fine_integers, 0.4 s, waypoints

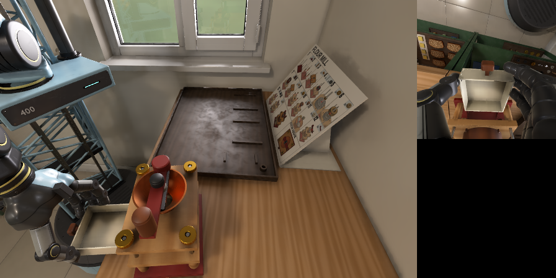R 533 -147 908, 14 14 -98, -64 77 2, 99, tips 0 -62 176, 30 41 177, 0 61 178, -30 61 178. Camera 912 -141 1364, -46 60 -66, 81 59 -3
53337,-14697,90755,-9979,27837,1210,9935,0,-6168,17576,3034,4057,17749,0,6097,17765,-3034,6079,17798

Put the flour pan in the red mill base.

54110,-14156,90380,-9842,27802,1151,8485,0,-3543,17388,3034,4030,17746,0,3990,17672,-3034,4091,17701
